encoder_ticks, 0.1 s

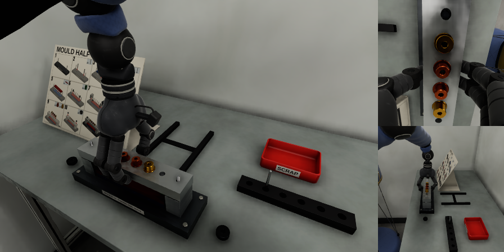R joints 120 34 -116 129 -68 16 2, 580 -124 92, -3 1 -100, -100 0 3, 46, tips 0 -34 176, 15 34 178, -15 34 178. Torso joints 605. Base. Camera 319 -420 435, 74 40 -54, 47 -88 -1
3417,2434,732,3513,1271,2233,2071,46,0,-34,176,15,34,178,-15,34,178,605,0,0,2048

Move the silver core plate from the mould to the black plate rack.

3424,2436,736,3513,1268,2241,2070,31,0,-1,163,15,8,169,-15,8,169,606,0,0,2048
